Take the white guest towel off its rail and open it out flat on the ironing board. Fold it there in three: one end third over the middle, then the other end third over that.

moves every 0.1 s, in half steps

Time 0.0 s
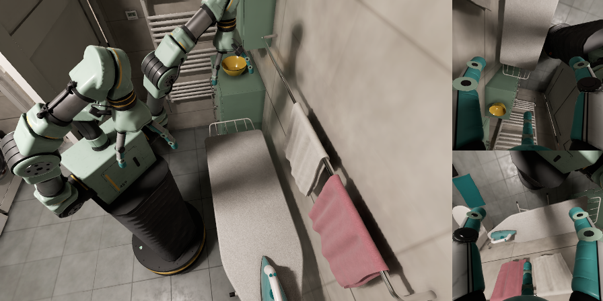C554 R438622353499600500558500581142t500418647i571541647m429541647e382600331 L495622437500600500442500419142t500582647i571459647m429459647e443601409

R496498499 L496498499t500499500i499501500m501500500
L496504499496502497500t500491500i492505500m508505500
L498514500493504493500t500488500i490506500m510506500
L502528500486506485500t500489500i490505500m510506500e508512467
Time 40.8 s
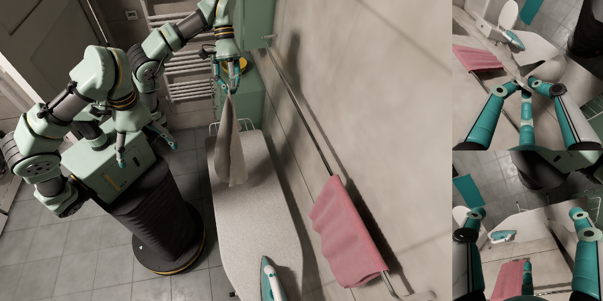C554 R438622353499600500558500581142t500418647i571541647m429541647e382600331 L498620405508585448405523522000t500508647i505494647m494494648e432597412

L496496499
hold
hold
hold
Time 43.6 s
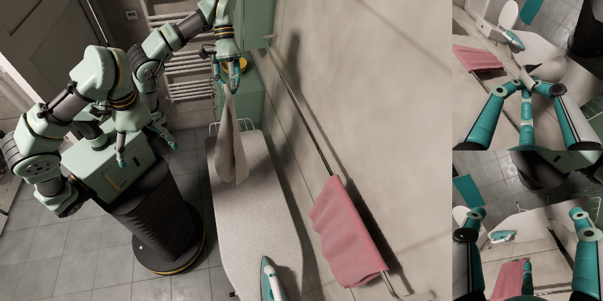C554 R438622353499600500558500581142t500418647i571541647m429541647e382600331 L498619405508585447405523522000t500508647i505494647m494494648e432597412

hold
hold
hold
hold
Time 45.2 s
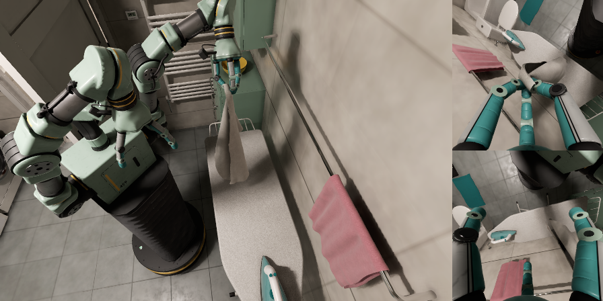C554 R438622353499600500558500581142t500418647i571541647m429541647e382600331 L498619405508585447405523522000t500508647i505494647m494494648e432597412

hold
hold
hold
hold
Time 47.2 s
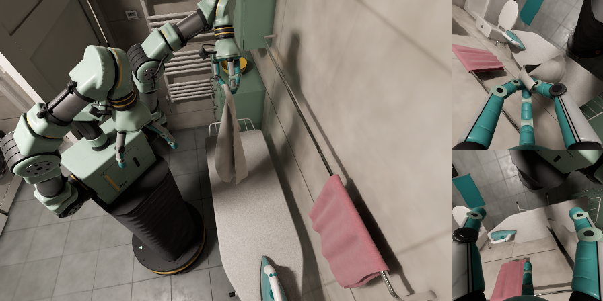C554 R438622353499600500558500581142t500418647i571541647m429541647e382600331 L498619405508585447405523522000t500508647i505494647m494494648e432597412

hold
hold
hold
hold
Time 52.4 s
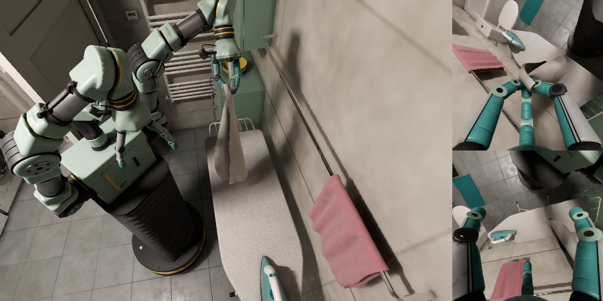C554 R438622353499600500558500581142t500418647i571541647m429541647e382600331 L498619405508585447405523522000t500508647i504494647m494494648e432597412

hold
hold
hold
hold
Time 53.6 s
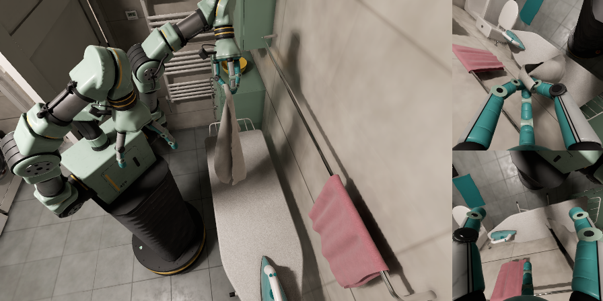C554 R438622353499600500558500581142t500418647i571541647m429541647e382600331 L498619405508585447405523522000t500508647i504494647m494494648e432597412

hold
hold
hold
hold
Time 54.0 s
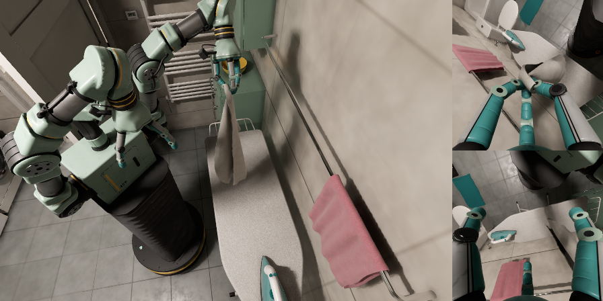C554 R438622353499600500558500581142t500418647i571541647m429541647e382600331 L498619405508585447405523522000t500508647i504494647m494494648e432597412

hold
hold
hold
hold
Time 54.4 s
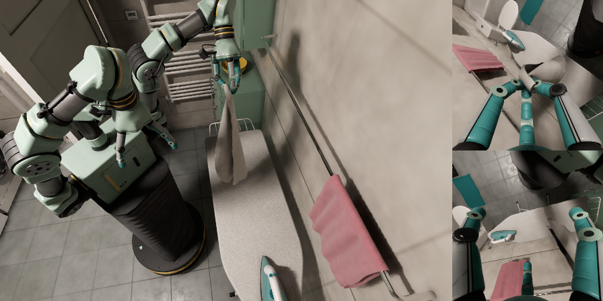C554 R438622353499600500558500581142t500418647i571541647m429541647e382600331 L498619405508585447405523522000t500508647i504494647m494494648e432597412

hold
hold
hold
hold
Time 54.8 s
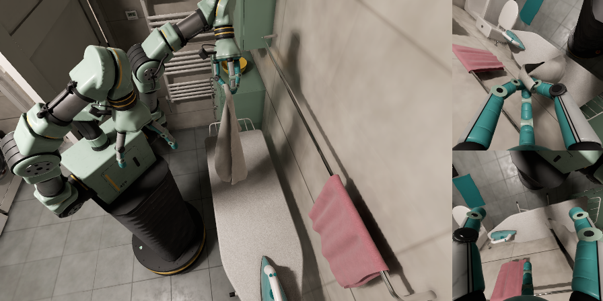C554 R438622353499600500558500581142t500418647i571541647m429541647e382600331 L498619405508585447405523522000t500508647i504493647m494494648e432597412

hold
hold
hold
hold
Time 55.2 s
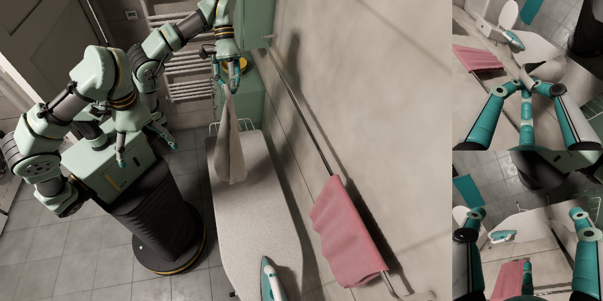C554 R438622353499600500558500581142t500418647i571541647m429541647e382600331 L498619405508585447405523522000t500508647i504493647m494494648e432597412

hold
hold
hold
R499508496504506499500t500502500i498499500m502499500
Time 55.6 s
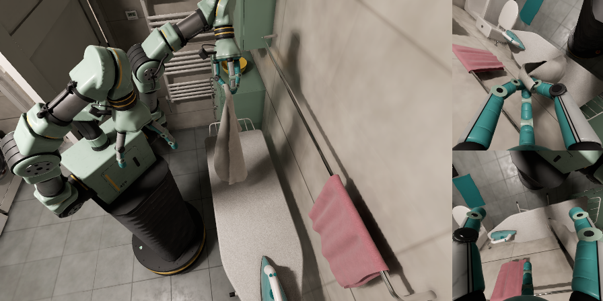C554 R438622353499600500558500581142t500418647i571541647m429541647e382600331 L498619405508585447405523522000t500508647i504494647m494494648e432597412

R503518492509512497500t500511500i491495500m509495500
R511532486515522497500t500512500i490494500m510494500
R515540482519528495500t500510499i491495499m509495499
R518550481523534494500t500507499i491495499m509495499
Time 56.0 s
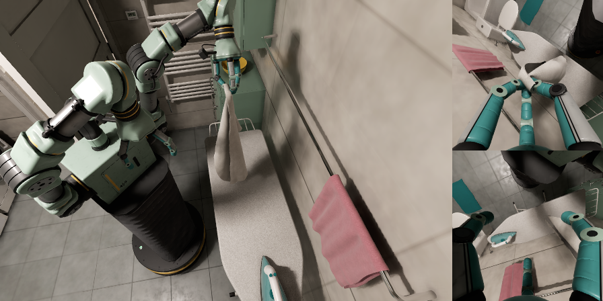C554 R440627351501600508567493574120t500432646i559534647m441534647e384603321 L498619405508585447405523522000t500508647i504494647m494494648e432597412

R517554483524536492500t500505500i490495500m510495500
R517556485524538492500t500505500i489494500m511494500
R517556487524540492500t500506500i489494500m511494500
R516558489524540492500t500508500i490494500m510494500
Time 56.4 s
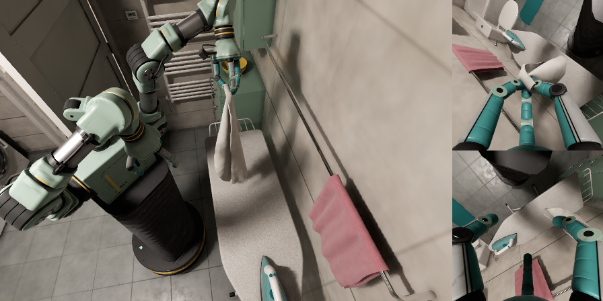C554 R444637349509598519580482557095t500439646i546527646m454527646e386610305 L498619405508585447405523522000t500508647i504493647m494494648e432597412

R516560489524540492500t500508500i490494500m510494500
R517562487524540492500t500509500i490494500m510494500
R516560489524538492500t500509500i490494500m510494500
R509554497519528495500t500509500i490494500m510494500e467506466
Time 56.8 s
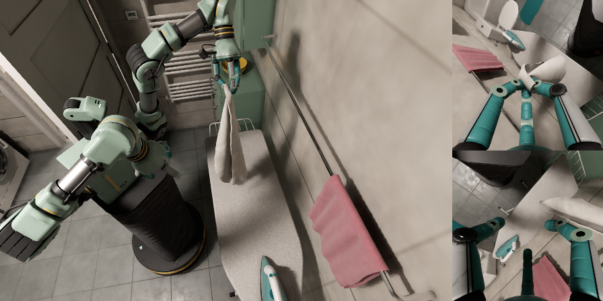C554 R447647347518594529589472535069t500451646i534520647m466520647e387619291 L498619405508585447405523522000t500508647i504493647m494494648e432597412

R507542497515524497500t500512500i496497500m504497500e427454509
R505528495513522496500t500512500i496498500m504498500e411430535
R505522493513522494500t500511500i498499500m502499500e428446530
R507526493513522494500t500505499i489494497m511494497e448464521
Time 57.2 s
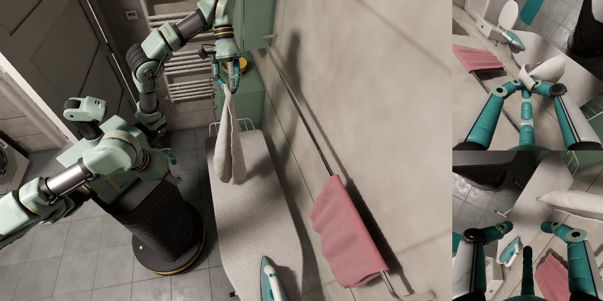C554 R449653347524591533592468522052t500465646i529517647m471517647e375611293 L497619405509585447405523522000t500508647i504493647m494494648e432597412

R511542494517524495500t500503500i499499500m501499500e452462532
R516556493521530494500e449458546
R517564493526534492500e455460549
R516568493528538491500e466472541
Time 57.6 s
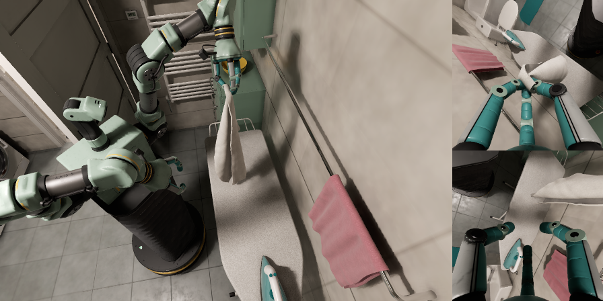C554 R452662346532586539593464503049t500467646i528516646m472516646e367605300 L498620405508585448405523522000t500508647i504493647m494494648e432597412

R515570495530536491500i501501500m499501500e482484523
R513574494532536491500e497496506
R513578496532534491500e511510484
R513580496534532492500e523524463
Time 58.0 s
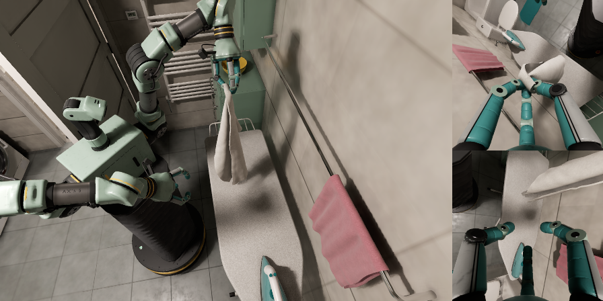C554 R455674346544577546590462479050t500467646i528517646m472517646e365603302 L497619405509585447405523522000t500508647i504493647m494494648e432597412

R513582498536528492500e530540442
R514584500538524492500e540558422
R515584505540522491500e551586397
R516586511541518489500e558618376
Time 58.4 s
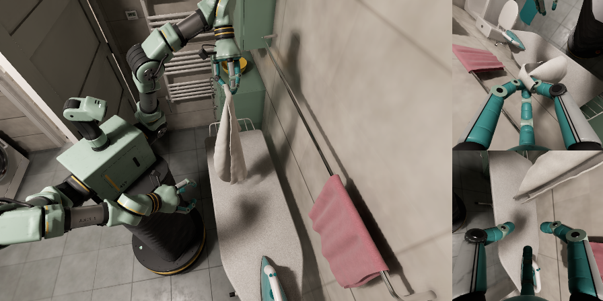C554 R458687346554564555584465459050t500467646i528517646m472517646e370611291 L498619405508585448405523522000t500508647i504493647m494494648e432597412

R520586516543516489500
R521588522543514489500
R524588525543512489500
R527588529541510489500
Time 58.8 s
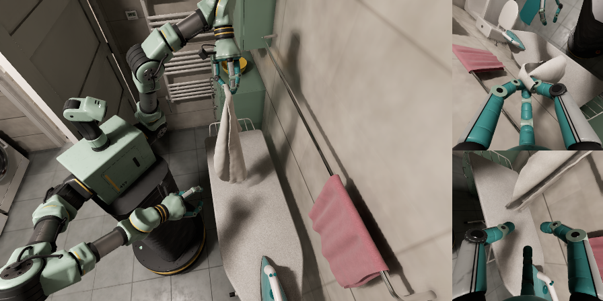C554 R462701350561547564579472445050t500467646i528517646m472517646e381638270 L498619405508585448405523522000t500508647i504493647m494494648e432597412

R531586534541510489500
R533586540543508487500
R535588545545508488500
R536592549545506486500
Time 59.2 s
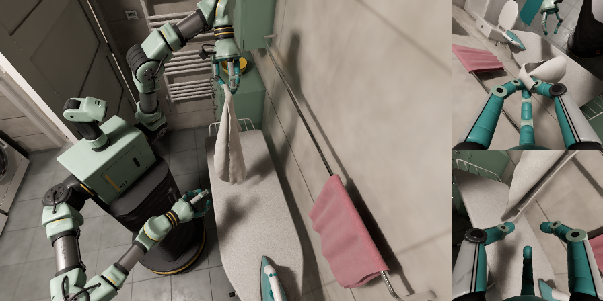C554 R469715357566527570575481436050t500467646i528517646m472517646e389679260 L497619405508585447405523522000t500508647i504493647m494494648e432597412

R538594551545506486500
R539594556545506488500
R539592556543508487500
R537590555541508489500
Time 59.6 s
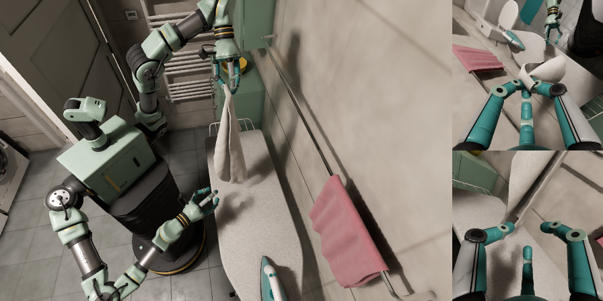C554 R476729365570505571572492431050t500467646i528517646m472517646e389720268 L498619405508585448405523522000t500508647i504493647m494494648e432597412

R530580548536508490500
R522564538530506493500
R512540524519504495500
hold
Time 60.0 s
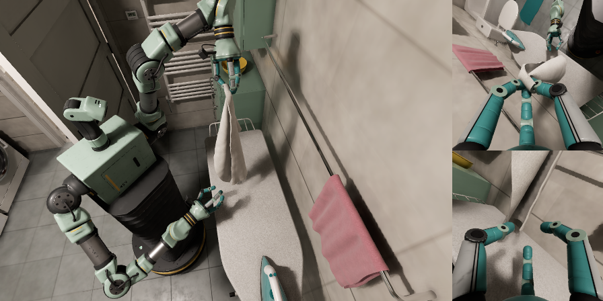C554 R480739371572491569569500428050t500467646i528517646m472517646e384745284 L498619405509585447405523522000t500508647i504493647m494494648e432597412

hold
hold
hold
hold
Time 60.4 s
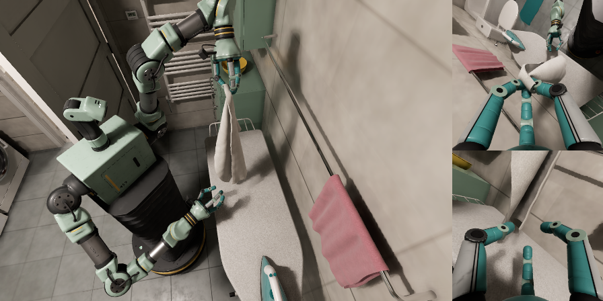C554 R480739371572491569569500428050t500467646i528517646m472517646e383747286 L498619405508585448405523522000t500508647i504493647m494494648e432597412

hold
hold
R496494501
hold
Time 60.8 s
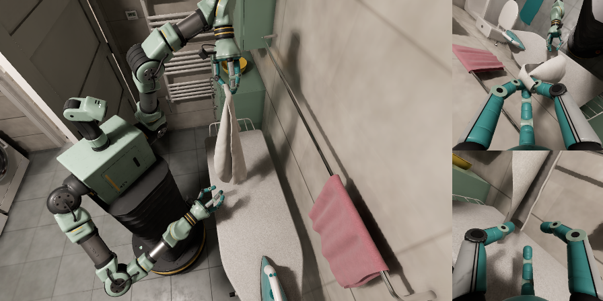C554 R480739372572491569569500428050t500467646i528517646m472517646e383747286 L498619405508585447405523522000t500508647i504493647m494494648e432597412

R496494501
hold
hold
hold
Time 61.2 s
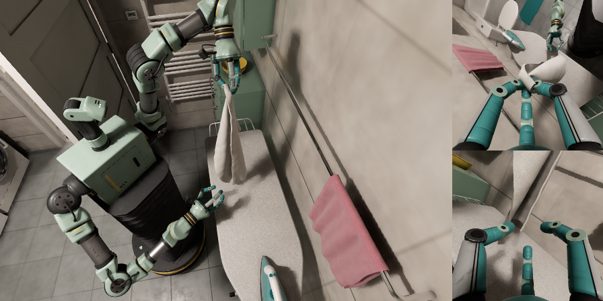C554 R480739372572491569569500428050t500467646i528517646m472517646e384746286 L498619405508585447405523522000t500508647i504493647m494494648e432597412

hold
hold
hold
hold
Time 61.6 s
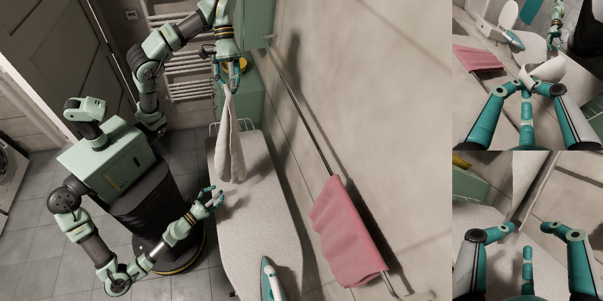C554 R480739372572491569569500428050t500467646i528517646m472517646e384746286 L498619405508585447405523522000t500508647i504493647m494494648e432597412

hold
hold
hold
hold
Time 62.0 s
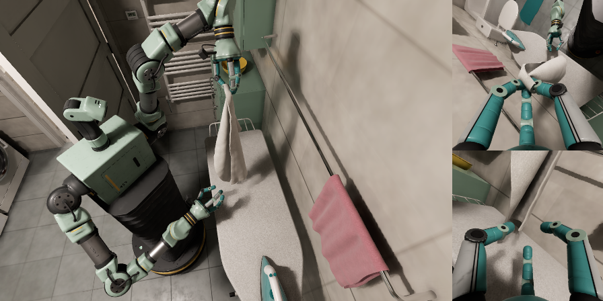C554 R480739372572491569569500428050t500467646i528517646m472517646e384746286 L498619405508585447405523522000t500508647i504493647m494494648e432597412

R503500505
R513504508
R522508514
R531510520
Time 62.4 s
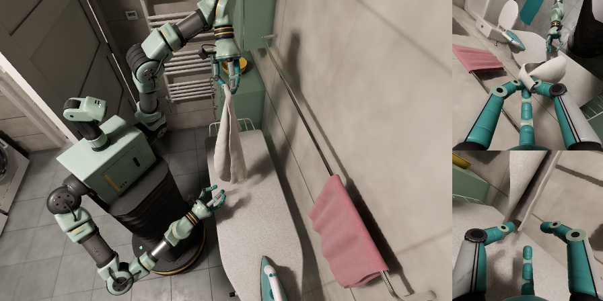C554 R482740373572491569569500428050t500467646i528517646m472517646e385747287 L498619405508585447405523522000t500508647i504493647m494494648e432597412

R536512525
R539512529
R539508533
R538504535
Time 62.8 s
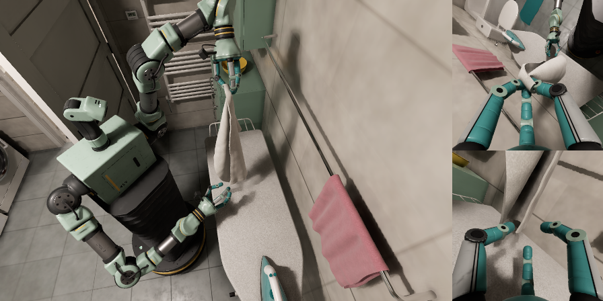C554 R489742378572491569569500428050t500467646i528517646m472517646e390748293 L498619405508585448405523522000t500508647i504493647m494494648e432597412

R536502537
R536500535
R538498529
R539496523
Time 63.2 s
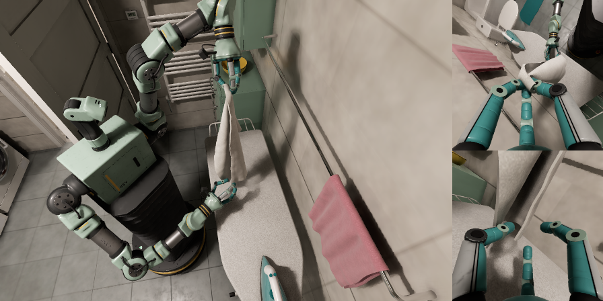C554 R495743383572491569569500428050t500467646i528517646m472517646e396747299 L498619405508585447405523522000t500508647i504493647m494494648e432597412

R536496514
R529496509
R518496503
hold
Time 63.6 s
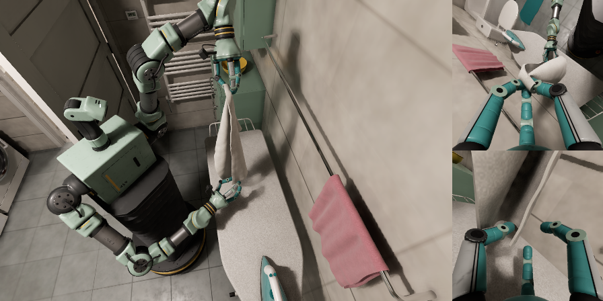C554 R500743385572491569569500428050t500467646i528517646m472517646e401746302 L498620405508585447405523522000t500508647i504493647m494494648e432597412

hold
hold
hold
hold
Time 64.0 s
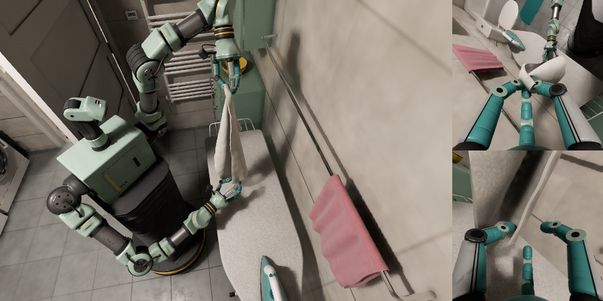C554 R500743385572491569569500428050t500467646i528517646m472517646e401746302 L498619405508585447405523522000t500508647i504493647m494494648e432597412

hold
hold
hold
hold
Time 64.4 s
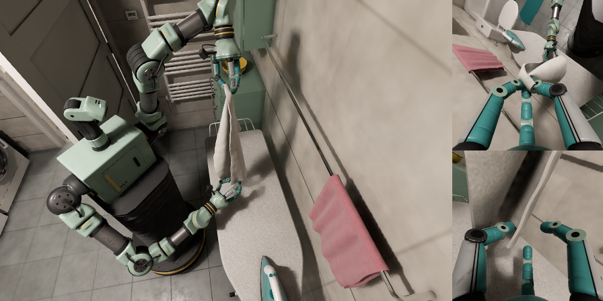C554 R500743385572491569569500428050t500467646i528517646m472517646e401746302 L498619405508585447405523522000t500508647i504493647m494494648e432597412

hold
hold
hold
hold
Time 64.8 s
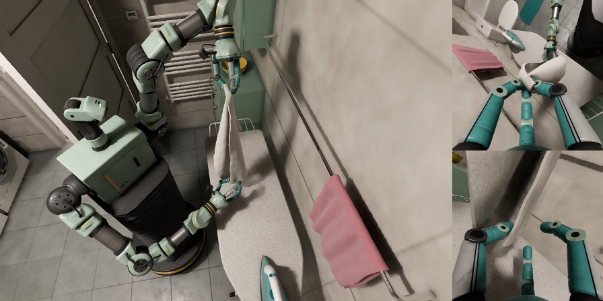C554 R500743385572491569569500428050t500467646i528517646m472517646e401746302 L498619405508585447405523522000t500508647i504493647m494494648e432597412

hold
hold
hold
hold
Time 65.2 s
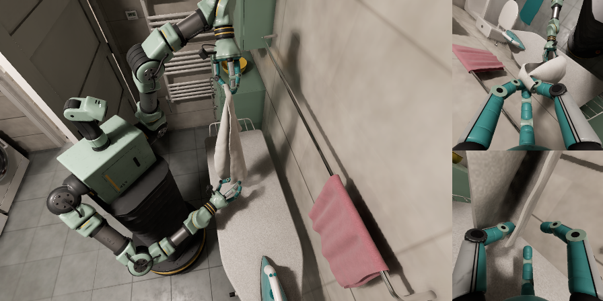C554 R500743385572491569569500428050t500467646i528517646m472517646e401746302 L498619405508585447405523522000t500508647i504493647m494494648e432597412

hold
hold
R497496504t500502500i498499500m502499500
R499496508t500505500i496498500m504498500
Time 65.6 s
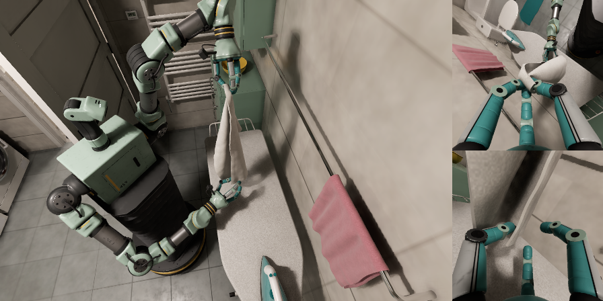C554 R500743385572491569569500428048t500468646i528516646m472516646e401746302 L498619405508585447405523522000t500508647i504493647m494494648e432597412

R498498510i496498500m504498500
R498498510t500505500i496498500m504498500
Rt500505500i496497500m504497500
Rt500505500i496497500m504497500
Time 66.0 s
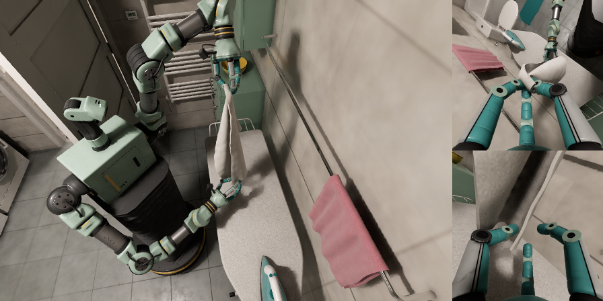C554 R501743386572491569569500428036t500475646i523513646m477513646e402746304 L498619405508585447405523522000t500508647i504493647m494494648e432597412

Rt500505500i496497500m504497500
Rt500505500i496498500m504498500
Rt500505500i496498500m504498500
Rt500505500i496498500m504498500
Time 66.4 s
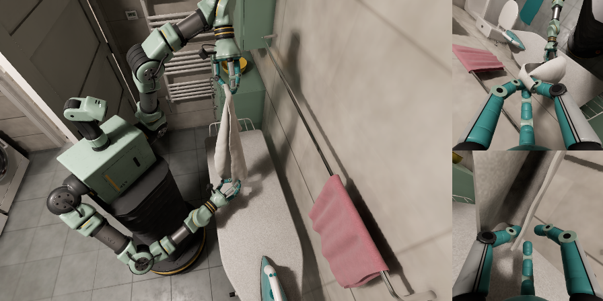C554 R501743386572491569569500428025t500481646i518510647m482510647e402746304 L498619405508585447405523522000t500508647i504493647m494494648e432597412

Rt500505500i496498500m504498500
Rt500505500i496498500m504498500
Rt500505500i496498500m504498500
Rt500505500i496497500m504497500
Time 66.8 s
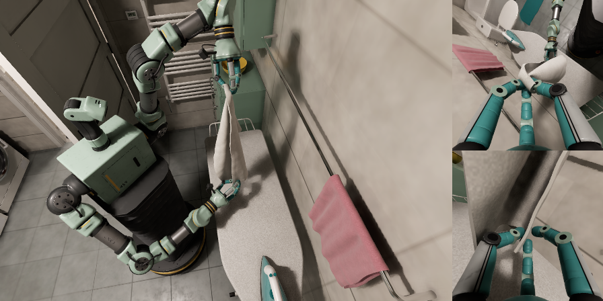C554 R501743386572491569569500428014t500487647i514508647m486508647e402746304 L498619405508585447405523522000t500508647i504493647m494494648e432597412

Rt500505500i496497500m504497500
Rt500505500i496497500m504497500
Rt500505500i495498500m505498500
Rt500505500i495497500m505497500
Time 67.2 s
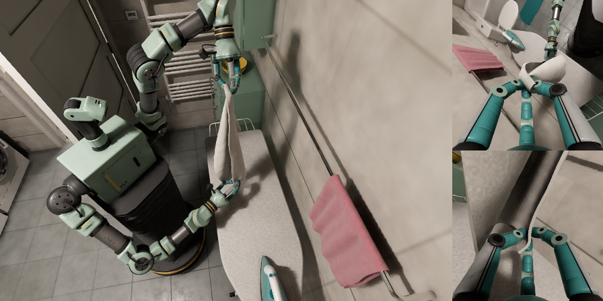C554 R501743386572491569569500428006t500491648i510507648m490506648e402746304 L498619405508585447405523522000t500508647i504493647m494494648e432597412

Rt500507499i494496499m506496499
Rt500503499i493495499m507496499
Rt500505498i496497498m504497498
Rt500516492i483489489m517490489
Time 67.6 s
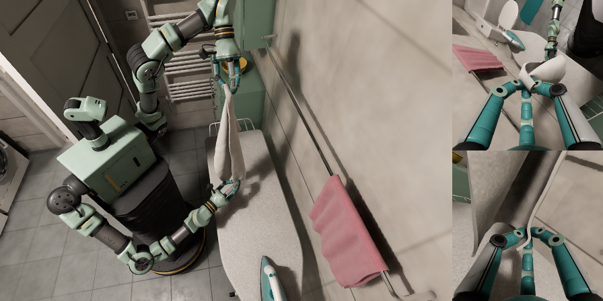C554 R501743386572491569569500428005t500491649i510506649m491505649e402746304 L498619405508585447405523522000t500508647i504493647m494494648e432597412

Rt500526485i471483478m528484478
Rt500531478i464478467m535479468
Ri465478468m533479469
hold
